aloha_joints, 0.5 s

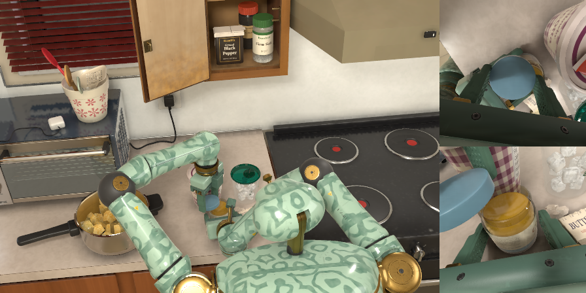R joints 135 -22 -116 101 -162 101 98, 516 151 23, 92 11 -38, 12 -99 0, 73. L joints 150 37 -118 105 153 -101 143, 499 183 101, 2 1 -100, 82 -58 1, 61. Torso joints 185. Camera -713 206 1175, 81 -4 -59, -8 -100 -4
[2.625, 0.646, -2.057, 1.824, 2.679, -1.764, 2.498, 0.56, 2.362, -0.381, -2.028, 1.770, -2.826, 1.765, 1.715, 0.66, 0.185]

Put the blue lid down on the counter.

[2.636, 0.742, -2.038, 1.908, 2.644, -1.804, 2.392, 0.47, 2.417, -0.364, -1.954, 1.842, -2.770, 1.812, 1.692, 0.66, 0.185]
